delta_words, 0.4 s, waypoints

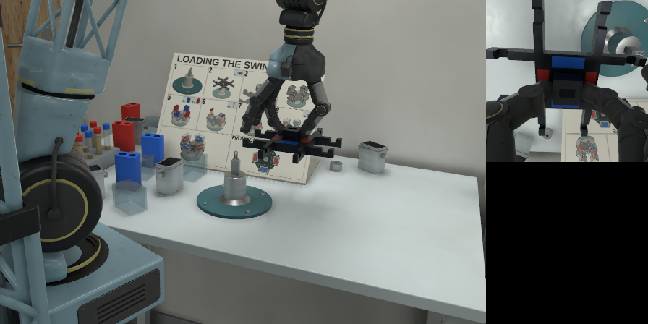R 117 329 1081, 1 100 0, -93 0 37, 29, tips 0 -27 176, 30 95 176, 0 25 178, -30 95 176. Base. Camera 514, 1 36 93, 100 -3 0

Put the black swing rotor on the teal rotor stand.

R left 119 down 6 away 10 ccw 1 close 15t500510496i500501500m500484495r500501500
